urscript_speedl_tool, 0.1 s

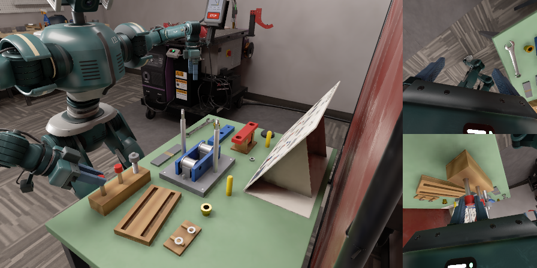R -264 423 517, 63 67 40, -54 0 84, 21. L -38 341 1214, 0 100 0, 22 0 -98, 110. Base. Camera 522, 1 49 87, 100 -1 0

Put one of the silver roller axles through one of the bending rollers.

speedl(in_tool([-0.026, 0.000, -0.023, 0.00, 0.00, 0.00]), a=5) # right
rq_move(254) # right
speedl(in_tool([0.000, 0.000, 0.000, 0.00, 0.00, 0.00]), a=5) # left
rq_move(0) # left
set_base([0.000, 0.000, 0.00])
